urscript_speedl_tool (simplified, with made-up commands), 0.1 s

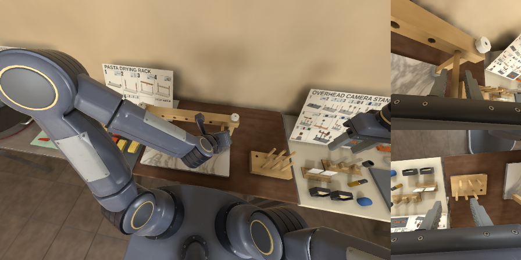R 430 370 187, 1 100 0, -99 1 17, 52. L 108 485 306, 47 61 64, 85 -52 -14, 30. Base. Camera 731, 0 83 56, 100 0 0

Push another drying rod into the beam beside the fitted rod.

right: speedl(in_tool([-0.001, 0.127, 0.169, 0.32, -0.17, 0.44]), a=5)
right: rq_move(181)
left: speedl(in_tool([-0.001, -0.003, -0.151, 0.00, 0.00, 0.00]), a=5)
left: rq_move(186)
set_base([0.000, 0.000, 0.00])
